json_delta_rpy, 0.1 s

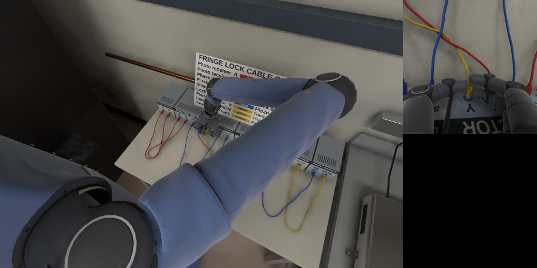R 675 -36 34, -1 16 -99, -6 99 16, 2, tips 0 -14 157, 15 7 159, -15 13 160. Base. Camera 135 -369 1001, 45 31 -84, 47 -88 -7

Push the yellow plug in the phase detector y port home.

{"arm": {"position": {"x": 0.6, "y": 0.0, "z": 0.9}, "grip": 0.00, "thumb": {"thumb_x": 0.0, "thumb_y": -3.0, "thumb_z": 1.8}, "index": {"index_x": 0.0, "index_y": 2.1, "index_z": 1.9}, "middle": {"middle_x": 0.0, "middle_y": 3.7, "middle_z": 2.8}}}
